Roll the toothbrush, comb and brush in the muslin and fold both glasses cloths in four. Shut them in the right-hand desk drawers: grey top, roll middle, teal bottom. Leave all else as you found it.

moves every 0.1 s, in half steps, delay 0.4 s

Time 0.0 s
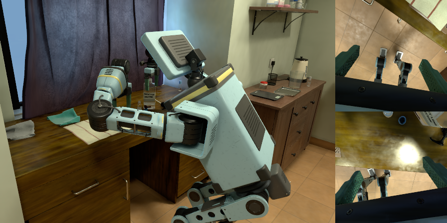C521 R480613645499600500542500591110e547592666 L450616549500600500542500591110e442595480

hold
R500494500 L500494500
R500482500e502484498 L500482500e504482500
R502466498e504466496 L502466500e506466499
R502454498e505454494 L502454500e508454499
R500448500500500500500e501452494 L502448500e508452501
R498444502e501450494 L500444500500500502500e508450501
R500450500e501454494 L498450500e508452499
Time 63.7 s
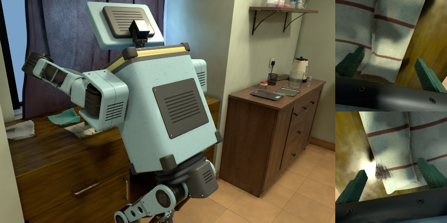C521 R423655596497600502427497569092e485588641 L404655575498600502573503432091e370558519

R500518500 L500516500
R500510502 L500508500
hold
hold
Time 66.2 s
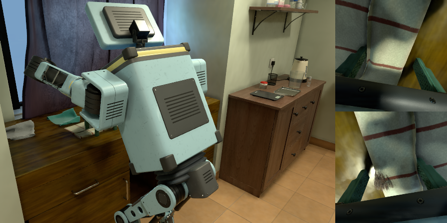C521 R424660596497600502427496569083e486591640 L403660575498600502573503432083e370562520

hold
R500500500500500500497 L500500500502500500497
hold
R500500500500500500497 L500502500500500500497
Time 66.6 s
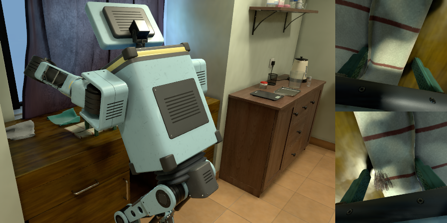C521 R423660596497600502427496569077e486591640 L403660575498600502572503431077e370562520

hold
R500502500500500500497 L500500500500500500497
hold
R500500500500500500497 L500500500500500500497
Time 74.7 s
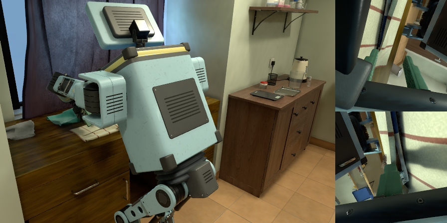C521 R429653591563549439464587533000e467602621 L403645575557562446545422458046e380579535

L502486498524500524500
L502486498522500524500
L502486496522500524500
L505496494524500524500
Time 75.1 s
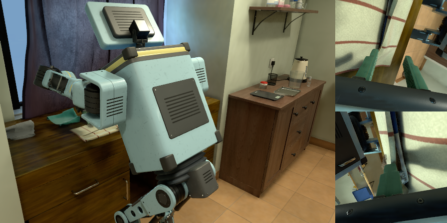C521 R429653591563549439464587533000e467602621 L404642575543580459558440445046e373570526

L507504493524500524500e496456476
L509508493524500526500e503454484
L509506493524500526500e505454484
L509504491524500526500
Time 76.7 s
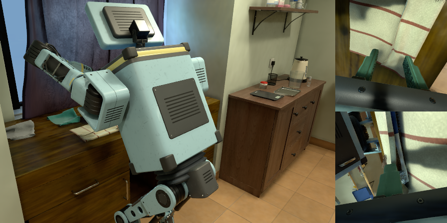C521 R429653591563549440464587533000e467602621 L410643569471592527566540437046e375546519

L500500500500500500500
hold
R500498502500500500524
R491492507e489480493
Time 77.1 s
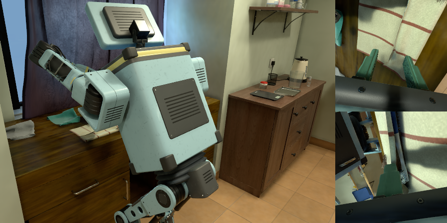C521 R429653591563549440464587533000e467602621 L411643568465587533563549440046e376547522

R485484515e475464486
R480478516e468458481
R482480517e470460477
R487486511e479474482
hold
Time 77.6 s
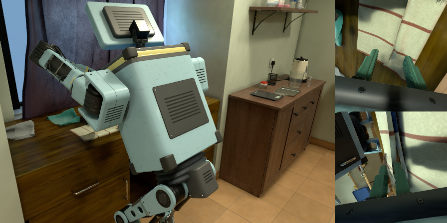C521 R427651592563549439464587533024e464599620 L411643568465587533563549440046e376547522

hold
hold
R497494510509500509505 L485496509496500496497
R492488517519500518500 L471494515491500489500
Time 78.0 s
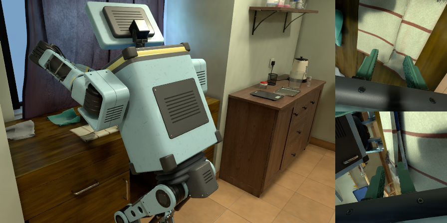C521 R425648595563549439464587533024e460593616 L411643568465587533563549440046e376547522

R490484523522500522497 L464492519489500487497
R490484521520500522500 L464494519489500489500
R490484523520500522500 L464492521489500489497e484504475
R490484525520500522500 L466492521489500487500e480516474
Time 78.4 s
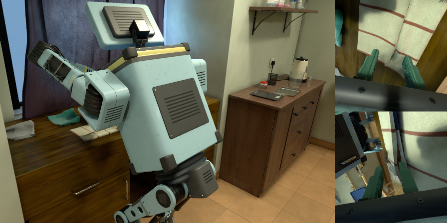C521 R424647597560557443459582539029e462588620 L408642570468590530565544438043e374546519

R488486525520500522500 L466492519489500487497e482518478
R486486525520500522500 L468494519489500489500e487516487
R486492527522500524500 L468498517489500489497e493512493
R485498529522500524500 L469502515489500489500
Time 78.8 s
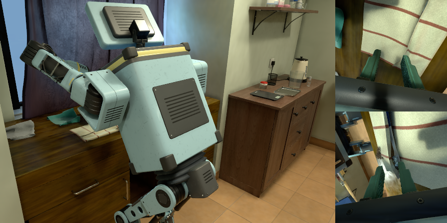C521 R422644601549574453446568550026e467578627 L401640574476594523569533435038e371547513

R485500529522500524500e521460514 L467504515491500491497
R485500529522500524500 L467504515491500491500
R487500529522500524500 L467504515491500491497
R487500529522502524500 L466504517491500489500
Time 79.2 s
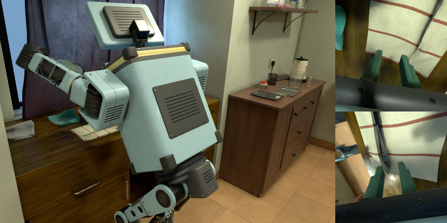C521 R418642608533589468435546561026e472570631 L393640578485598514571520433029e368550511

R485500529522502524500 L466506517491500489500
R483500529522500524500 L467506515491500491500
R485500529524500524500e518466504 L469506515491500491500
R488500527522500522500 L473504516493500491500
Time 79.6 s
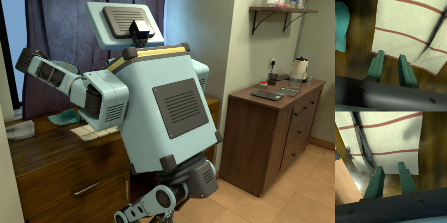C521 R415642614516597483429523567026e477562634 L386641582493600507572510431026e367554511

R492498517513500513500 L483502511495500493500
R497500508
hold
hold
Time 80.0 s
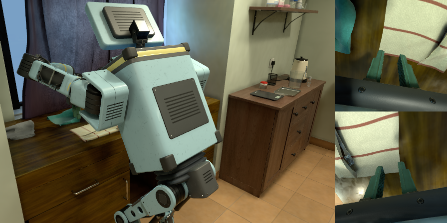C521 R412642620500600499427501569026e480556635 L379642585500600501573501431026e367559514

R502520498 L498520504e503504508
R504542498 L495542510
R506552501 L499554512
R506552501 L501552512
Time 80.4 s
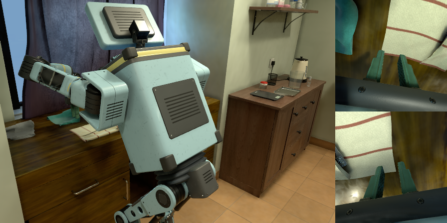C521 R412642620499600500427500569026e481556635 L379642585500600500572500431026e367560514

R506550501 L501550512
R504548502 L501546510
R502534502e500526504 L501532506
R500516500e502522504 L500516502e503502506
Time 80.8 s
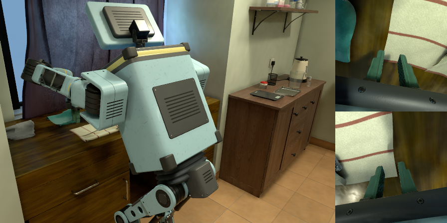C521 R413652620499600499427500569026e480561636 L379652587500600500572499431026e368566518

R500506500e504514504 L498506500
R500506500 L500504500
R500508498 L500508498
R498506500 L500508500
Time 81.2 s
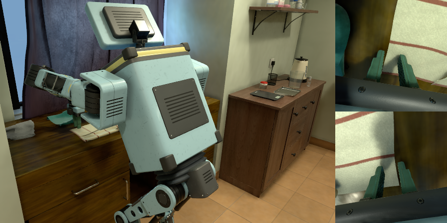C521 R413659621499600499427500569026e479567637 L379659589500600500572500431026e369570521

R500506500
hold
hold
R500504500500500500496 L500504500500500500496
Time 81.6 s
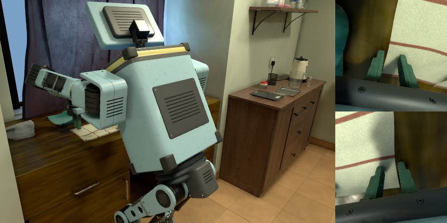C521 R413660621499600499427500569026e479568637 L379660589500600500573500431026e369570521

hold
R500504500500500500496 L500504500500500500496
hold
R500504500500500500496 L500504500500500500496
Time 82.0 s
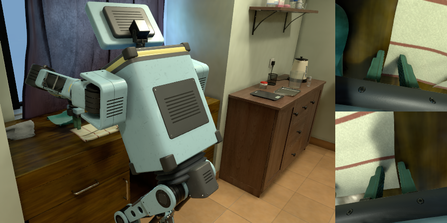C521 R414660620499600499427500569022e479568637 L379660589500600500573500431022e369570521

hold
R500504500500500500496 L498504500500500500496
hold
R500504502500500500497 L498504500500500502497
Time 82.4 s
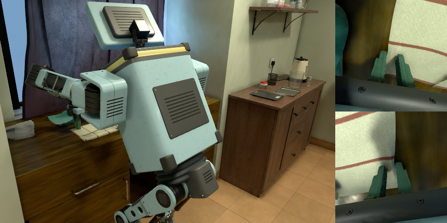C521 R414660620499600499428500569014e479568637 L379660589500600500573500431014e369570521

L500504500
R500504502500500500497 L500504500500500500497
hold
hold
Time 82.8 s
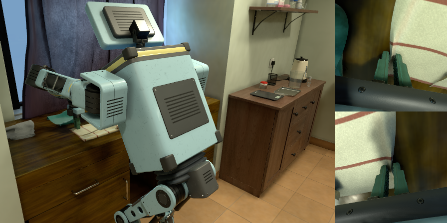C521 R414660620499600499428500569005e479568637 L379660589500600500573500431005e369570521

hold
hold
R500504500500500500505 L500504500500500500505
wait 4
R496500504 L494500503
R489494509 L489494507
R485490511 L487490509
R487488511 L489488509
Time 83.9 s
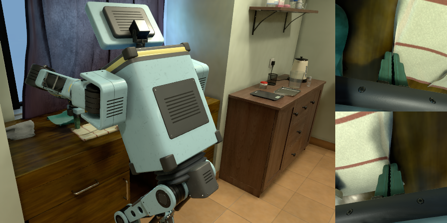C521 R413660620499600499428500569002e479568637 L379660589500600500573500431002e369570521

R489488511 L487488509
R487488511 L487488511
R487488511 L485488513
R487488511 L487488513
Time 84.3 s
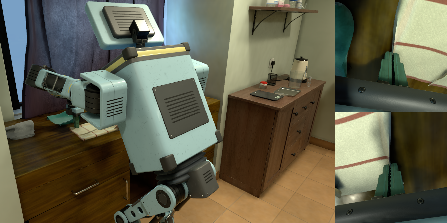C521 R411659622499600499428500569002e478569636 L377659590500600500573500431002e369570521

R487488513 L487488513
R489488511 L489488511
R493482505502500500500 L493482505
R498474500e502478498 L498474500
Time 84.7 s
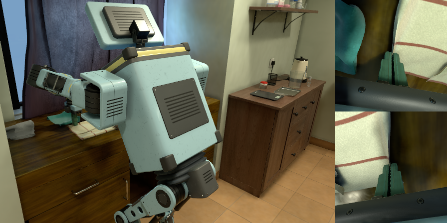C521 R408656625499600499428500569002e478569636 L374656593500600500573500431002e370570522

R502468498e504476500 L500470498e500476496
R502470498e504480500 L502472498
R500480500 L502482500
hold
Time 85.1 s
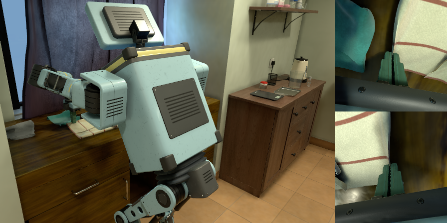C521 R407653626499600500427500569002e477567635 L372653594500600500573500431002e370569522

hold
L500500500
hold
hold
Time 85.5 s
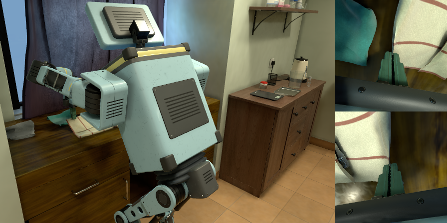C521 R407648626499600500427499569002e478564635 L373648594500600500573500431002e370566522

hold
R502498498 L500498498
R507490493 L507488493
R511478487 L511478485
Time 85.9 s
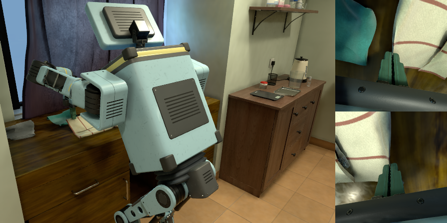C521 R407648626499600500428499569002e478564635 L373648594500600500573500431002e370566522

R516472483 L516474481
R516472483 L516472481
R514474483 L518474483
R514474483 L518474483
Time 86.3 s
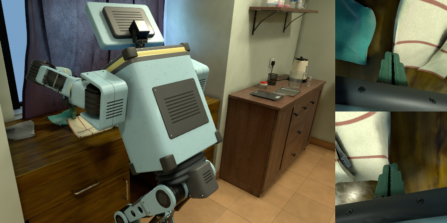C521 R408646624499600500427499569002e479562636 L374646592500600500573500431002e370564520

R518478483500500502500 L520476482502500502500
R520478484502500502500e518474504 L520476480504500504500
R520478482504500504500e514468499 L522480480504500504500
R518478479506500505500e514472499 L520480480504500504500
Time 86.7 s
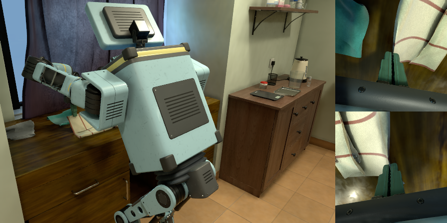C521 R411640621499600500427499569002e482558637 L377640589500600500573500431002e368560516

R518482479504500504500e516478501 L520482482504500502500
R518482479504500504500 L518480483504500504500
R520484480506500505500 L518484481504500504500e501474484
R522488480505500507500 L520488480505500507500
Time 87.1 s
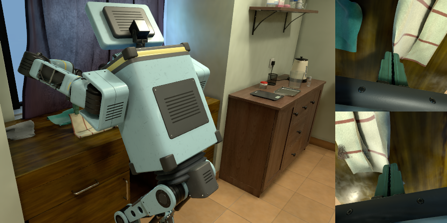C521 R415635617496600503428495569002e486552637 L382635584496600503573505431002e367555512

R522490482505500507500 L520490480507500507500
R522492482505500507500 L520490480505500507500
R520490482507500507500 L520488480505500507500
R520490480507500507500 L520488480505500507500
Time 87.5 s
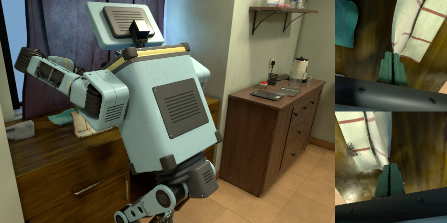C521 R419632613493600506428491569002e489547637 L385632581494600506572509432002e368549508

R522494480505500507500 L522494480507500507500
R522498480505500507500e510496503 L522498480507500507500
R522500482505500507500e509506507 L522500480505500507500
R520500484506500505500e508504505 L520500482505500507500e506484499
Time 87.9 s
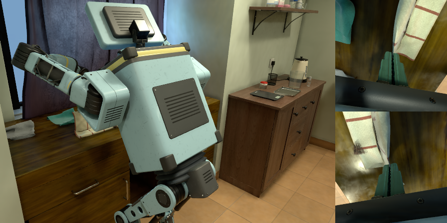C521 R423630609487599511429484568002e492543637 L390630577488599511572516432002e368546505

R513500489504500502500 L511500489
hold
R500500500 L500500500
hold
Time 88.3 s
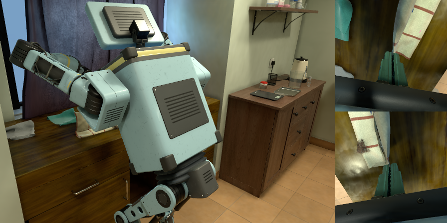C521 R428630605483597515430477567002e494543638 L394629572483597515571523433002e368543503

hold
hold
R507504489504500504500 L507504491504500504500e494510495
R516508479505500507500 L516510483505500507500e488522495
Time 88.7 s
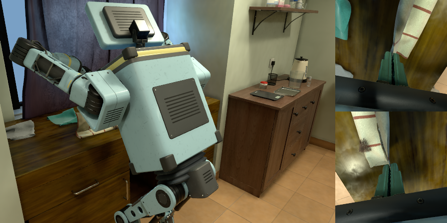C521 R429630604482597516430476567002e494543638 L395629571482597516571524433002e368542503

R520508476507500507500 L520510478507500507500
R520506476507500507500 L520508478507500507500
R520510476505500507500 L520510478505500507500
R520512478505500507500 L520512480505500507500
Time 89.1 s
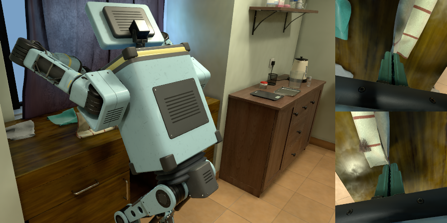C521 R430630602480596517430474566002e493542637 L396630570481596518570526434002e367545502

R520514480507500509500 L518514481507500507500
R520518482509500509500 L518516481507500509500
R520520482509500509500 L520520482507500509500
R520520482507500509500 L520520482509500509500
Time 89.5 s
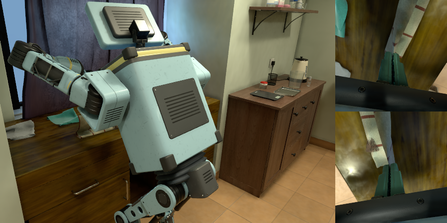C521 R435632597475594523432466565002e491541636 L401632565475594523568534435002e367545503

R522520482507500509500 L520520482509500509500
R522520484509500509500 L520522482509500511500
R517524485509500509500 L516524483507500511500
R513528489509500509500e461522483 L511524487507500509500
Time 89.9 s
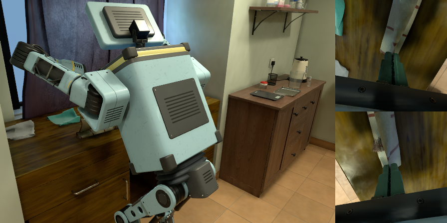C521 R439636593469591528434458563002e486543634 L405636561470591529566542438002e367548506

R511528489509500509500 L507518495
R511524489507500509500 L502508498502500502500
R509516493
R504506498502500502500
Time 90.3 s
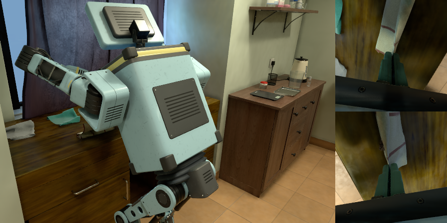C521 R443641590463586534438449559002e479548631 L409641558463586534563550441002e368552513

L500500500
hold
hold
R502508498496500496500 L504512496498500498500e501504506
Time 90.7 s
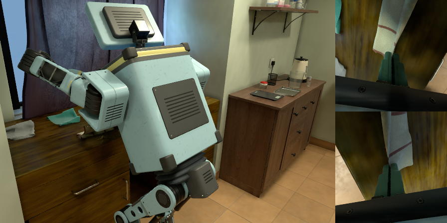C521 R445645588459583537440445558002e474552629 L409642557463586535562551441002e369554514

R502516496495500492500 L509526491496500496500e501516510
R505518494493500489500 L511532491496500496500e499524512
R503518494493500489500 L511530491496500496500e501526512
R505520494 L509526493e501520512
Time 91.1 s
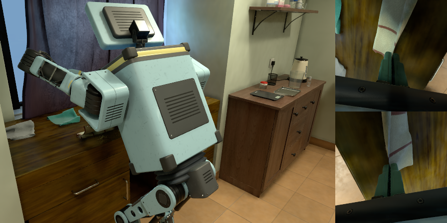C521 R445645588460584536439446558002e474552629 L409643557463586535563551441002e369554514

R505524492 L507526493500500500500
R505526492502498502500 L507524493502500502500
R505526494 L507524493
R507526495502500504500 L507524495502500502500
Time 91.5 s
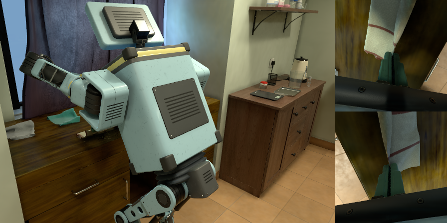C521 R445649587466588533436452560002e474555630 L411649555465588533564548440002e369559517

R507522495 L507524495502500502500
R504514496 L504516496502500502500
hold
hold
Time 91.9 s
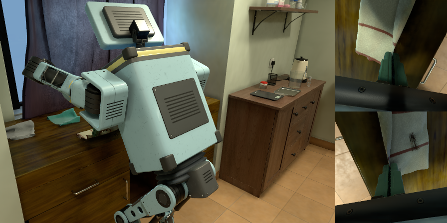C521 R447655585464587533436451559002e470561628 L413655554464587534563549440002e369565520

hold
hold
hold
hold
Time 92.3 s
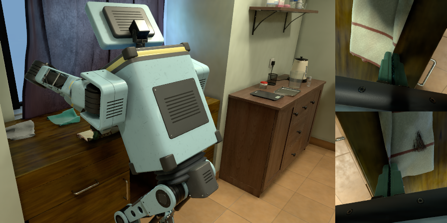C521 R447657585463587534437450559002e470563628 L413657553463587534563550441002e370567521

hold
hold
R500500500502500500514 L500500500500500500515
R500500500502500500512 L500500500500500500512
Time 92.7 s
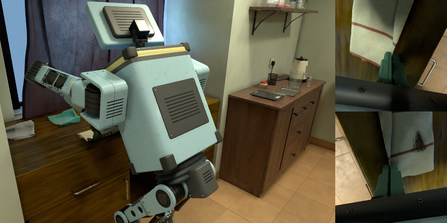C521 R447657585463587534437450559002e470563628 L413657553464587534563550441002e370567521

R500500500500500500500
hold
hold
hold
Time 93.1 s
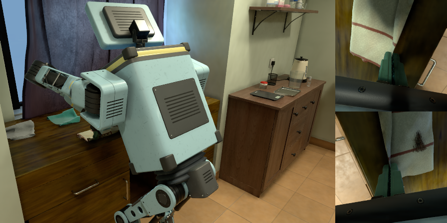C521 R447657585463587534437450559012e469563628 L413657553464587534563550441012e370567521

hold
hold
hold
R507502493493500493500 L507502493493500493500
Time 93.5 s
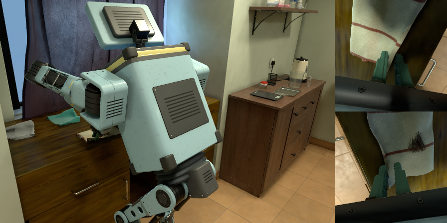C521 R447657585463587534437450559014e469563628 L413657553464587534563550441014e370567521

R513504487487500487500 L513504485487500487500
R518504483485500483500 L518504483485500483500
R517500485485500483500e515484509 L517500485485500483500
R509488493487500487500 L507488493487500487500
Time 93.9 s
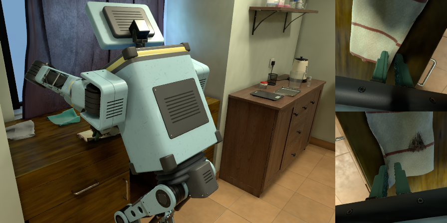C521 R447657585464587534436451559014e470563628 L413657553464587534563549440014e369567521

R498476500491500491500 L498474500491500491500
R494472503493500493500 L496468504493500493500
R494472503493500493500 L496470504495500493500
R496482502 L498482504496500496500
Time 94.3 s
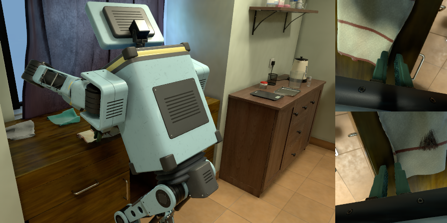C521 R451657582475594523431466564014e474559631 L417656550475594523569534435014e368564517

hold
hold
hold
R487492507497502494540 L474484520497488494526e498478480
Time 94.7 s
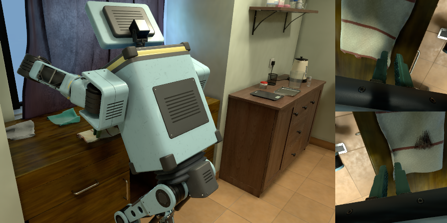C521 R450651582480596518430472566014e478554633 L416651550480596519570528434014e367558512

R473484512491502487540 L450470540491476487500
R465482511487500487540 L441464551491470483500
R465484509485500487540 L443466549491470483500
R465484509485500487533 L443466549491472483500
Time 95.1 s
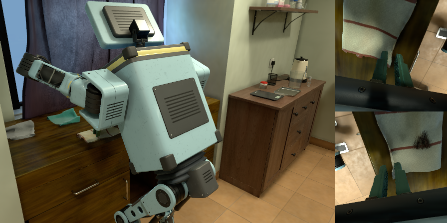C521 R448650583483597517429476567025e479553633 L412648553481597516574524438025e367556511

R465482509487500487500 L443466549489472483500
R465482509487500487500 L443464549489470483500e500498498
R467482509487500487500e498502500 L444464547491470485500e504498504
R470490503 L448470538499470494500e500496498
